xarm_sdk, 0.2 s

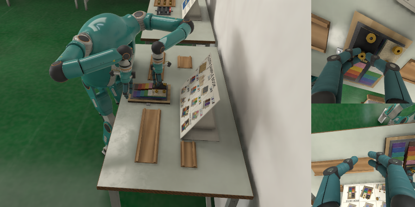R 434 -246 998, 0 1 -100, -57 82 0, 23, tips 0 -21 145, 12 19 146, -12 20 147. L 407 21 910, 0 0 -100, 85 -53 0, 9, tips 0 13 144, 12 -13 146, -12 -12 146. Base. Camera 1231 -955 1813, -50 58 -64, 75 66 1
right.set_servo_cartesian([433.6, -246.1, 997.5, 179.8, 0.4, -145.2])
right.set_gripper_position(158)
right.move_thumb(0.0, -21.0, 145.2)
right.move_index(11.5, 19.3, 146.3)
right.move_middle(-11.5, 19.7, 146.6)
left.set_servo_cartesian([406.6, 20.9, 910.2, 179.9, -0.1, 58.2])
left.set_gripper_position(60)
left.move_thumb(0.0, 13.5, 144.4)
left.move_index(11.5, -12.7, 145.6)
left.move_middle(-11.5, -12.4, 145.9)
base.move(0.0, 0.0, 0.0)

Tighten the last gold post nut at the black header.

right.set_servo_cartesian([433.5, -245.7, 997.4, 179.8, 0.4, -145.1])
right.set_gripper_position(162)
right.move_thumb(0.0, -21.4, 145.3)
right.move_index(11.5, 19.8, 145.9)
right.move_middle(-11.5, 19.6, 146.7)
left.set_servo_cartesian([405.8, 20.2, 910.2, 179.9, -0.1, 32.7])
left.set_gripper_position(0)
left.move_thumb(0.0, 5.6, 141.3)
left.move_index(11.5, -7.2, 143.8)
left.move_middle(-11.5, -5.9, 143.6)
base.move(0.1, -0.2, 0.0)
